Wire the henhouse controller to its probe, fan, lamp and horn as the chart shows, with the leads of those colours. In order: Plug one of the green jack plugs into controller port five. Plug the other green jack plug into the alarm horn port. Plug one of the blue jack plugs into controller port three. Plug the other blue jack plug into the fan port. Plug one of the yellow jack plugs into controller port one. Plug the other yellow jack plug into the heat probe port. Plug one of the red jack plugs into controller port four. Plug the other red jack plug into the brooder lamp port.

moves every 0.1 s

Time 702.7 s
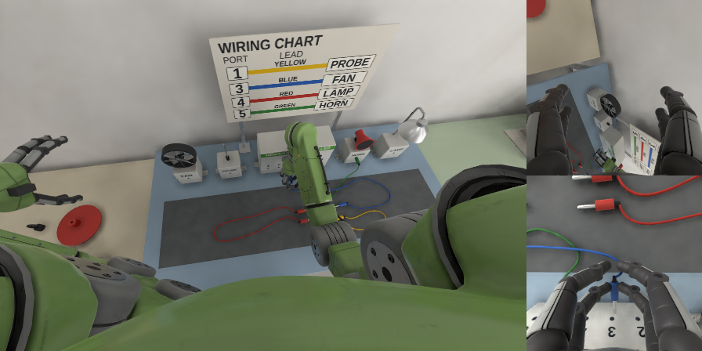C563 R525682337502599487402500482005t519489647i518510647m482511647r482488647e540632271 L374607308500571571503429571126t518574647i518426647m482426647r482574647e424619247 E491563

hold
R501498500
R502497501499501500500
R504496502
R503497502
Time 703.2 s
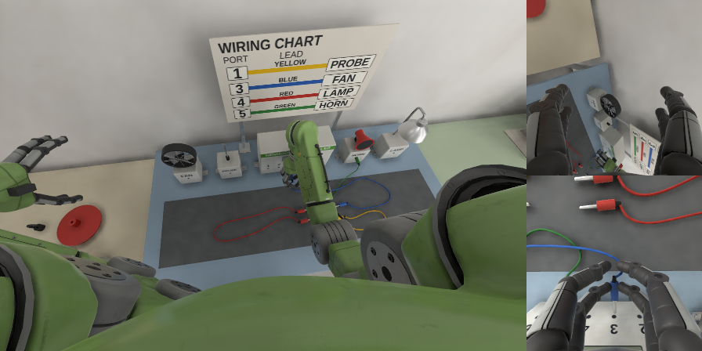C563 R526681338502599486401500483005t519489647i518510647m482511647r482488647e540631272 L374607308500571571503429571126t518574647i518426647m482426647r482574647e424619247 E491563

R502498502m500483492r500517492
R501499502
R500499503
R500500503
R500500503
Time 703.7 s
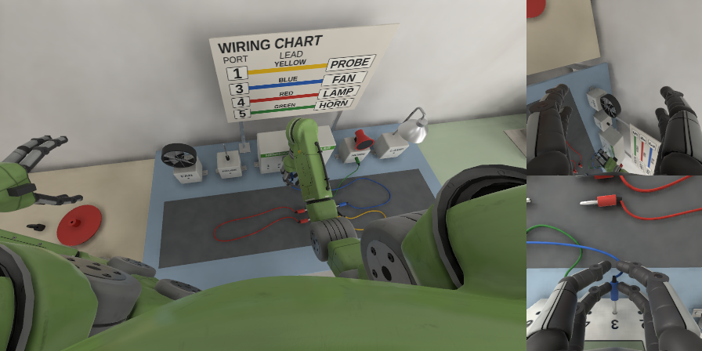C563 R526680339502599486401500483005t519489647i518510647m482511647r482488647e540631273 L374607308500571571503429571126t518574647i518426647m482426647r482574647e424619247 E491563

R500500503
R500499503
R500499504
R501499504
Rr500518492
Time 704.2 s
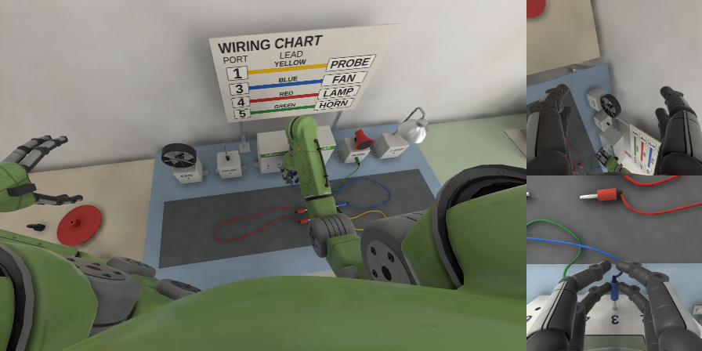C563 R526680342502599486401500483005t519489647i518510647m482511647r482488647e540630276 L374607308500571571503429571126t518574647i518426647m482426647r482574647e424619247 E491563

hold
hold
R500500500501500500500
R500501501504500501500
R500501501507500501500m500483491
R501500501508500501500
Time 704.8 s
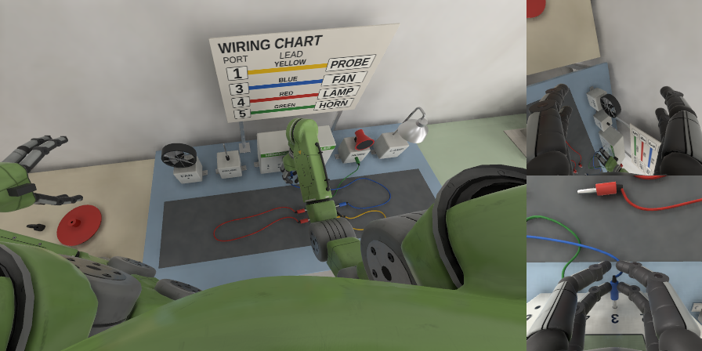C563 R526681342501600491401500483005t519489647i518510647m482511647r482488647e540632274 L374607308500571571503429571126t518574647i518426647m482426647r482574647e424619247 E491563

R501500502507500501500
R501501503507500502500
R500500503507500501500m500482492
hold
Rr500518491
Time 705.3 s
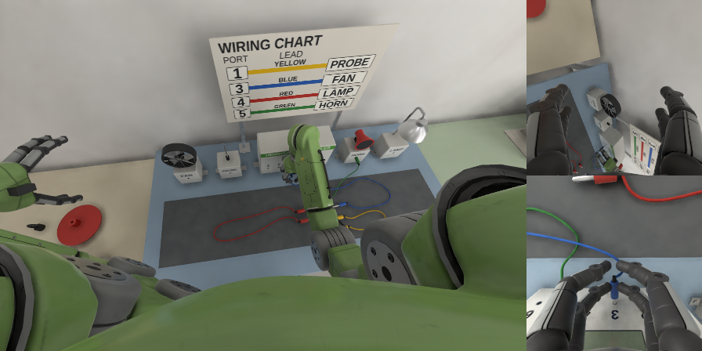C563 R526681343500600501401500483005t519489647i518510647m482511646r482488647e541635269 L374607308500571571503429571126t518574647i518426647m482426647r482574647e424619247 E491563

Rr500519491
hold
Rt500505500i500495500m500494498r500507498
Rt500506500m500499500r500502500
Rt500506500i500494500m500499500r500501500
Rt500506500i500494500m500499500
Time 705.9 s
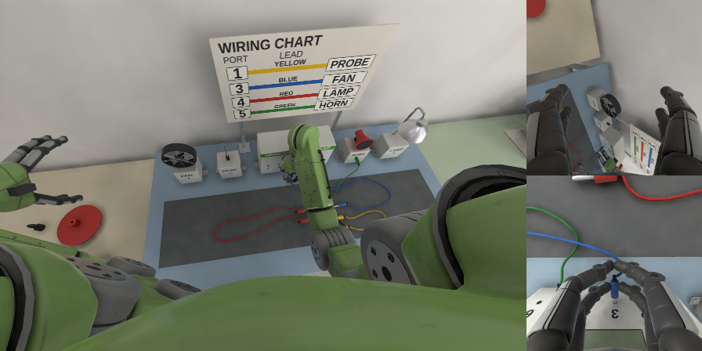C563 R526681343500600501401500483000t519494648i518507648m482513647r482487647e541635269 L374607308500571571503429571126t518574647i518426647m482426647r482574647e424619247 E491563

Rt500507499i500493499m500499499
Rt500504498i500494497m500495498r500506498
Rt500513493i500481490m500482493r500519492
Rt500522487i500469480m500470484r500531483
Rt500530481i500459470m500460474r500541473
R501501500t500526484i500463475m500464478r500537477
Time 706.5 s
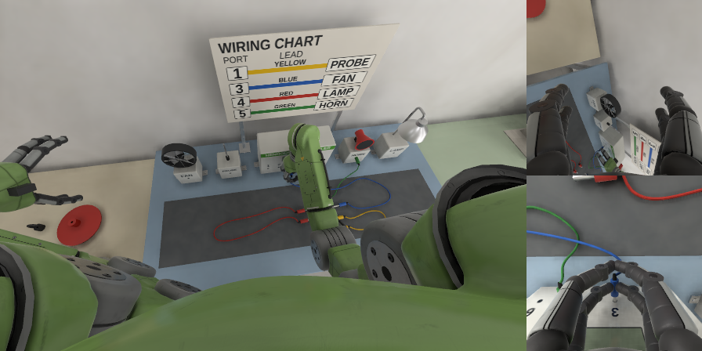C563 R526681344500600502401500483000t519497647i518506647m482509646r482492646e541635269 L374607308500571571503429571126t518574647i518426647m482426647r482574647e424619247 E491563

R500503501t500522487i500468480m500472484r500529483
R500503503t500521487
R500503505
R500503507
R499503508t500520488i500470482m500474486r500526485
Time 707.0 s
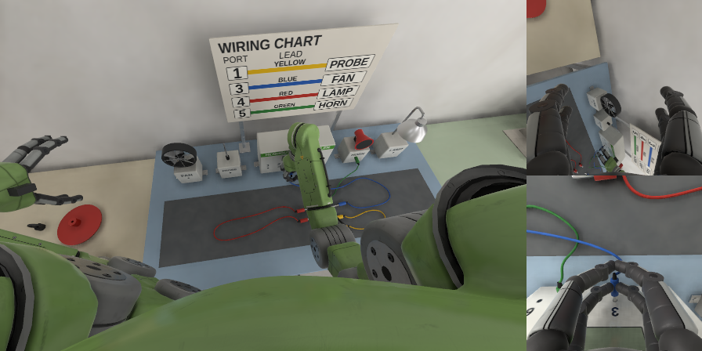C563 R525681345500600502401500483000t519497647i518506647m482509646r482492646e541635271 L374607309500571571503429571126t518574647i518426647m482426647r482574647e424619248 E491563

R499503510500500500500t500519489i500471483m500475487r500525486
R500503510
R500504510i500470482m500474486r500527485
R500504510t500521488i500469481m500473485r500528484
R500504509t500521487i500468480m500472484r500529483
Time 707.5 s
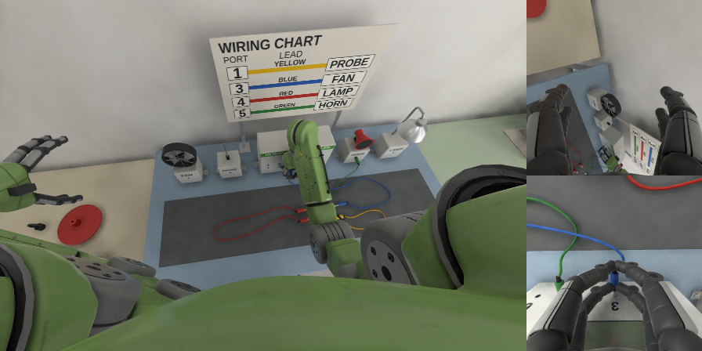C563 R525681348500600502401500484000t519497647i518506647m482509646r482491646e540635274 L374607309500571571503429571126t518574647i518426647m482426647r482574647e424619248 E491563

R500504507t500522487i500467479m500471483r500530483
R500504507t500523486i500466478m500470482r500531481
Ri500465477m500469482r500532481
Rt500524485i500464476m500468481r500533480
Rt500525484i500463474m500467479r500534478
Rt500526483i500462473m500466478r500535477
R500503505t500524485i500464476m500468480r500533479
R501501502t500511492i500479487m500480490r500520489
R501500500t500493498i500501497m500500498r500500498
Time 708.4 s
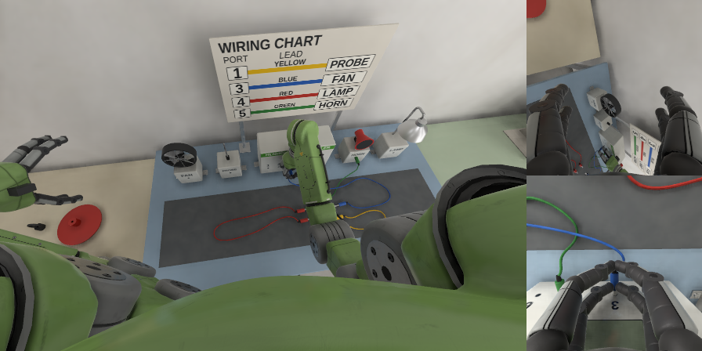C563 R525680348500600502401500484000t519496647i518506647m482509646r482492646e540634273 L374607309500571571503429571126t518574647i518426647m482426647r482574647e424619248 E491563

R501500498t500484500i500513499m500510501r500489501
R501500497i500514501m500512501r500488501
R501501493m500513502r500487502
R502502489i500507501m500506501r500495501
R503503486i500505500m500501500r500499500
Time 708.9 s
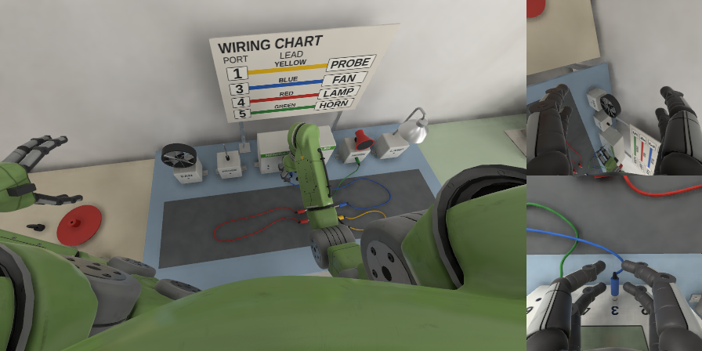C563 R526681344500600502401500483022t519481647i518519647m482521647r482479647e541635269 L374607308500571571503429571126t518574647i518426647m482426647r482574647e424619247 E491563

R503503486i500502500
R502503487
R502503490i500499500m500499500r500501500
hold
hold
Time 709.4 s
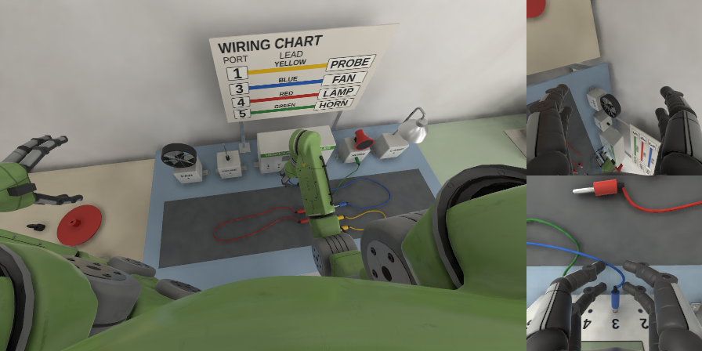C563 R526682339500600502401500483023t519481647i518520647m482520647r482480647e542636264 L374607308500571571503429571126t518574647i518426647m482426647r482574647e424619247 E491563

hold
Rt500502500i500498500m500498500r500502500
R500499499t500505500i500495500m500495500r500505500
Rt500505500r500505500
R500500499t500505500i500495500m500495500r500505500
Rt500505500i500495500m500495500r500506500
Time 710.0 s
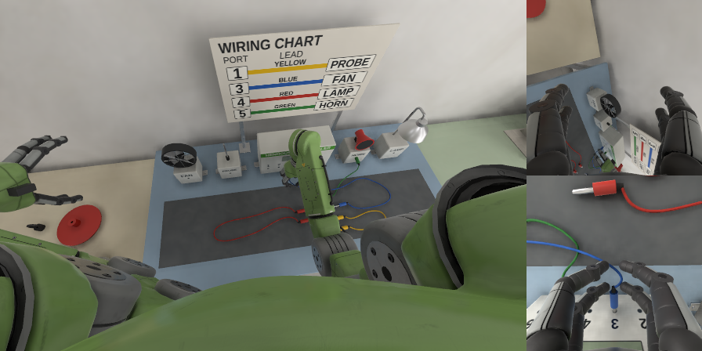C563 R526682339500600502401500483012t519486647i518514647m482516647r482486647e542636264 L374607308500571571503429571126t518574647i518426647m482426647r482574647e424619247 E491563

Rt500505500i500495500m500494500r500505500
Rt500505500i500495500m500494500r500506500
Rt500505500i500495500m500493499r500501499
Rt500505500i500495500m500492499r500500499
Rt500505500i500495500m500491499
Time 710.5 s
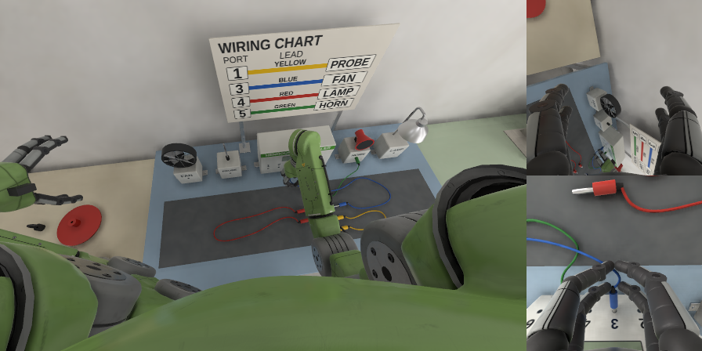C563 R526682339500600502401500483000t519494647i518508647m482512648r482487647e542636265 L374607308500571571503429571126t518574647i518426647m482426647r482574647e424619247 E491563

Rt500505500i500494500m500491499
Rt500506499i500493499m500496498
Rt500504499i500494499m500494498
Rt500509496i500487494m500485494r500511496
Rt500517491i500475486m500472486r500524489
Rt500526483i500463474m500461474r500535479
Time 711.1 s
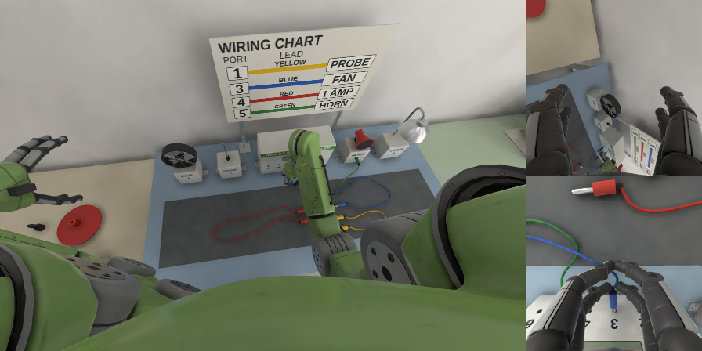C563 R526682339500600502401500483000t519496648i518506648m482509648r482488647e542636264 L374607308500571571503429571126t518574647i518426647m482426647r482574647e424619247 E491563

Rt500529481i500460470m500458470r500539475
Rt500528481r500538475
hold
R501499500
R501499502
R500500504
R500500505
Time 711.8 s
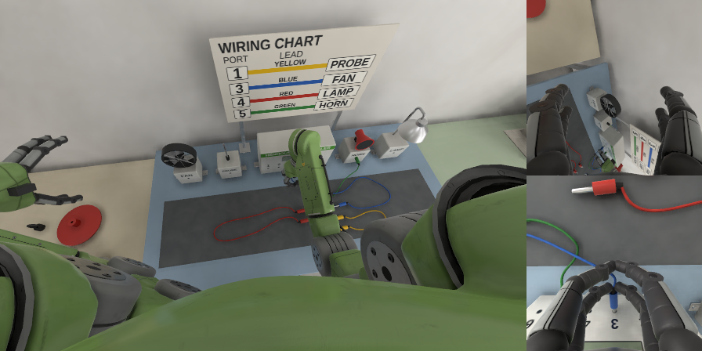C563 R526683340500600501401500484000t519497647i518506648m482507647r482489646e542636265 L374607308500571571503429571126t518574647i518426647m482426647r482574647e424619247 E491563

R500499507
R500499508
R500499509
R500499509
R500498510
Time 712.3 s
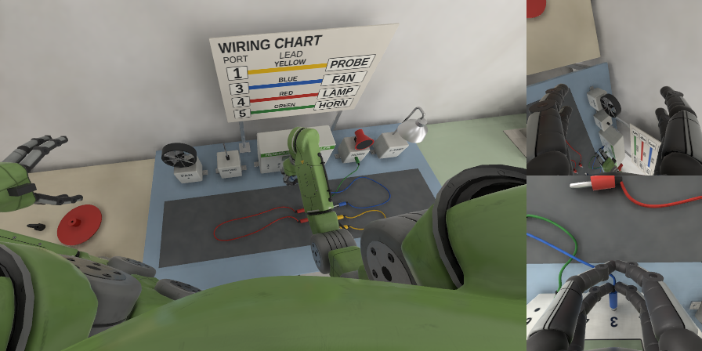C563 R525683342500600501401500484000t519497647i518506648m482507647r482490645e541636268 L374607308500571571503429571126t518574647i518426647m482426647r482574647e424619248 E491563

R500498510
R500498508r500535478
R500498506
R500498505
hold
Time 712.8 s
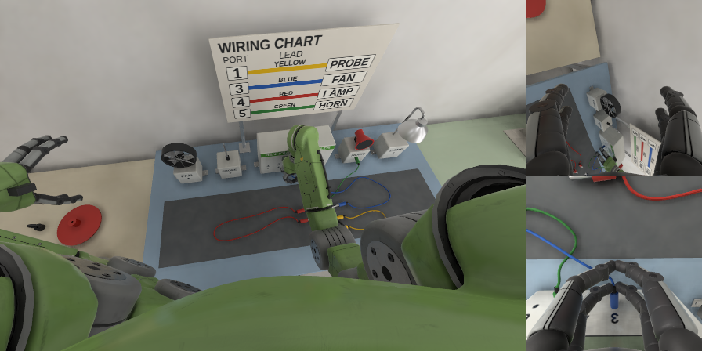C563 R525683344500600501401500484000t519497647i518506648m482507648r482492645e541635269 L374607308500571571503429571126t518574647i518426647m482426647r482574647e424619247 E491563

hold
hold
hold
hold
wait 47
R501497502
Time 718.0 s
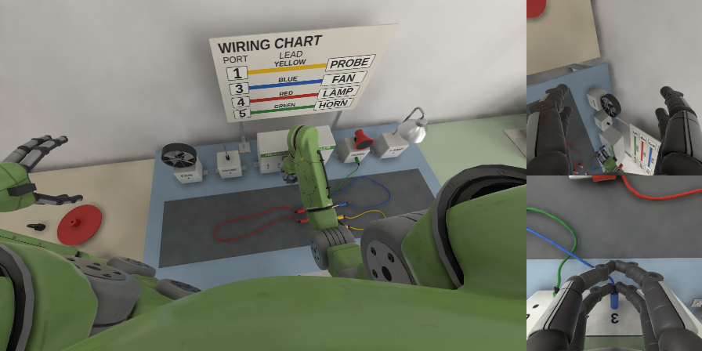C563 R525683344500600501401500484000t519497647i518506648m482508648r482492645e541635270 L374607308500571571503429571126t518574647i518426647m482426647r482574647e424619248 E491563

R501497500
R501498498
R501498497
R500498497
hold
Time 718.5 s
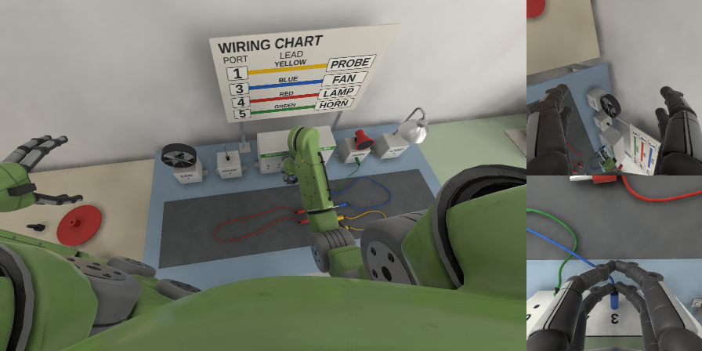C563 R526683342500600501401500483000t519497647i518506648m482508648r482492645e541636267 L374607308500571571503429571126t518574647i518426647m482426647r482574647e424619247 E491563

hold
R501498498
hold
hold
hold
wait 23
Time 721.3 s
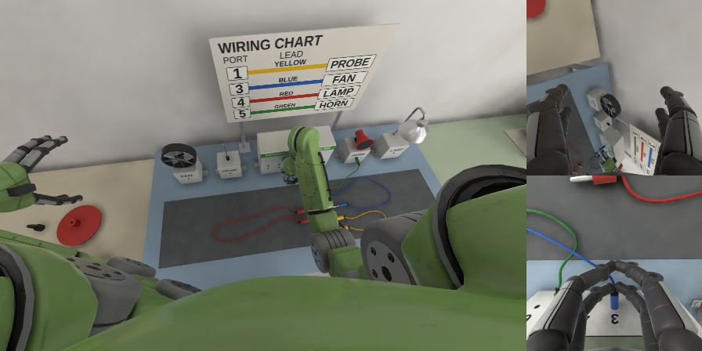C563 R526683342500600501401500483000t519497647i518506648m482508648r482492645e541635267 L374607308500571571503429571126t518574647i518426647m482426647r482574647e424619246 E491563

hold
hold
hold
hold
hold
hold
Rr500534478
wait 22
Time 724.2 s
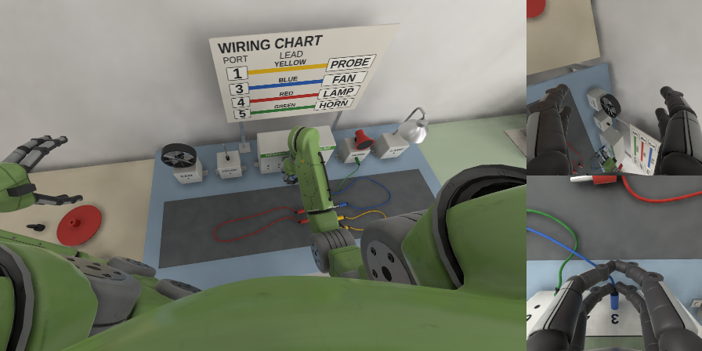C563 R526682342500600501401500483000t519497647i518506648m482508648r482492645e541635267 L374607308500571571503429571126t518574647i518426647m482426647r482574647e424619246 E491563

hold
hold
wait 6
R501499499
hold
hold
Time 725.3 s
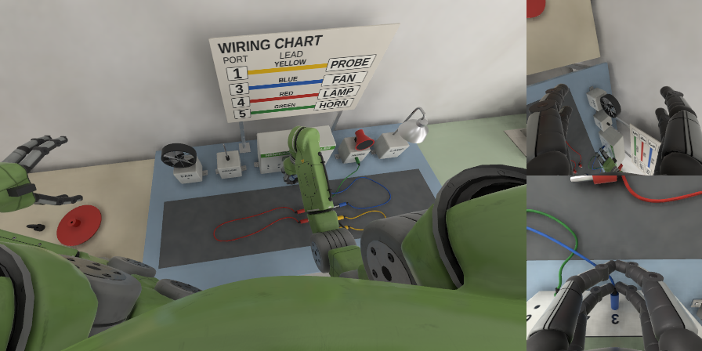C563 R526683342500600501401500483000t519497647i518506648m482508648r482492645e541636267 L374607308500571571503429571126t518574647i518426647m482426647r482574647e424619247 E491563

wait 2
Rt500521486i500466477m500465477r500528483
Rt500504495i500487491m500486491r500510495
Rt500486500i500509498m500508498r500491501
Rt500483500i500516499m500513498r500486502
R500499499m500514498r500484502
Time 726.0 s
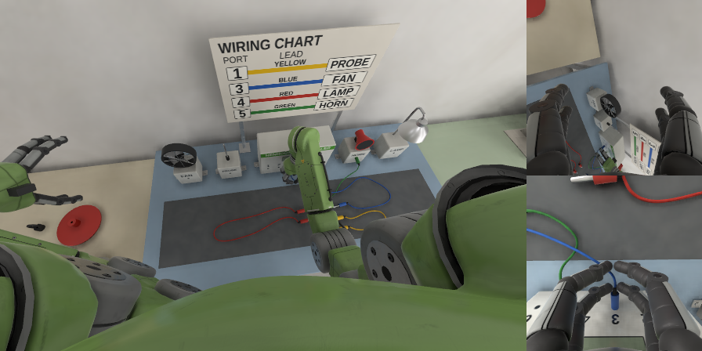C563 R526682342500600501401500483008t519487646i518511645m482513646r482487645e541636267 L374607308500571571503429571126t518574647i518426647m482426647r482574647e424619247 E491563

Rm500511500r500490501
Ri500504501m500504501r500497501
Rm500500501
R502493498
R503485496r500501500
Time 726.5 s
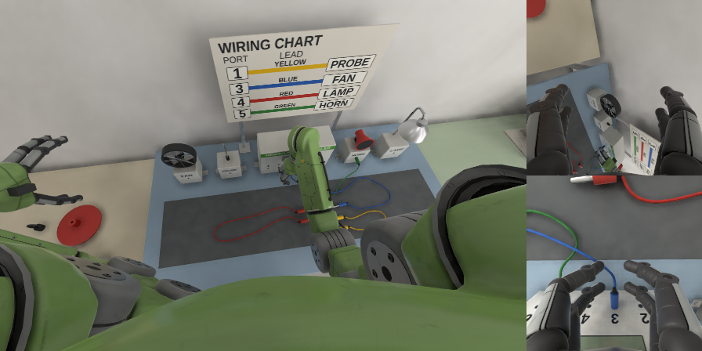C563 R526682342500600501401500483026t519479646i518521647m482522647r482478647e541635267 L374607308500571571503429571126t518574647i518426647m482426647r482574647e424619247 E491563

R506481495500499500500
R509481495500497500500
R510484496500493500500
R510488497499489499500
R510492498499487498500
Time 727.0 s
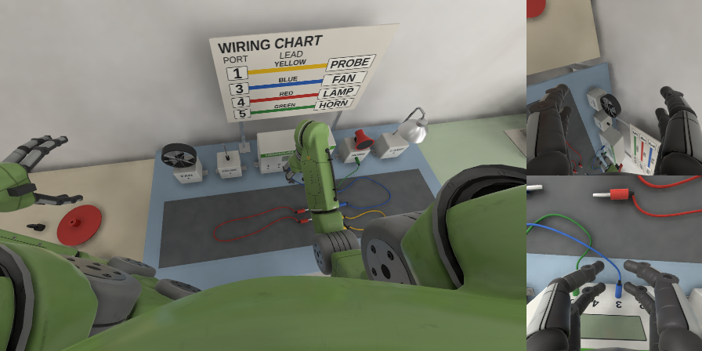C563 R530673340500600502403500474026t519479646i518521647m482522647r482478647e542632266 L374607308500571571503429571126t518574647i518426647m482426647r482574647e424619247 E491563

R510493498499486498500
R511494498499486499500
R512496497499485499500
R513497498499484498500
R513497498499483498500
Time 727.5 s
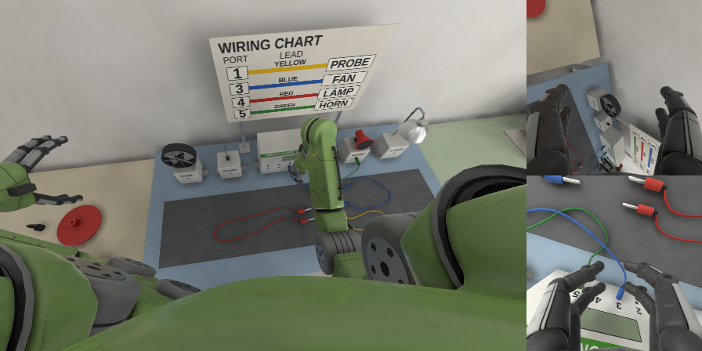C563 R535671339502600500414502450026t519479646i518521647m482522647r482478647e543629266 L374607308500571571503429571126t518574647i518426647m482426647r482574647e424619247 E491563

R513498499499483498500
R513499499499483498500
R513500499499483498500
R513499499499483498500
R513500498499482498500
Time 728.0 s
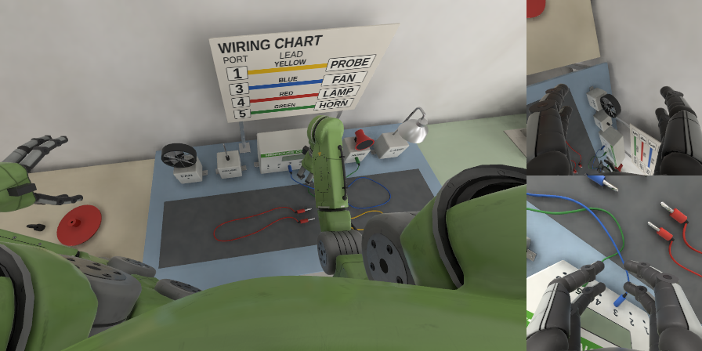C563 R542670339506600499433503425026t519479646i518521647m482522647r482478647e543627265 L374607308500571571503429571126t518574647i518426647m482426647r482574647e424619247 E491563

R513501498499482498500
R513501499499482498500
R514502499499482498500
R513502499499482498500
R512502500499482498500
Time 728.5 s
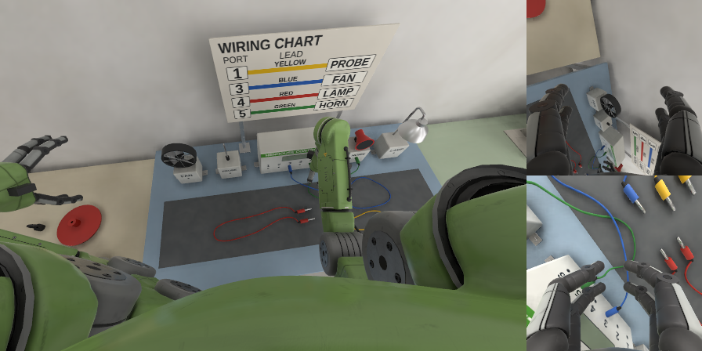C563 R548671339509600499461503408026t519479646i518521647m482522647r482478647e544625264 L374607308500571571503429571126t518574647i518426647m482426647r482574647e424619247 E491563

R512502500499483498500
R512503500500483498500
R512504500500484498500
R511504500499484499500
R510505500499485499500
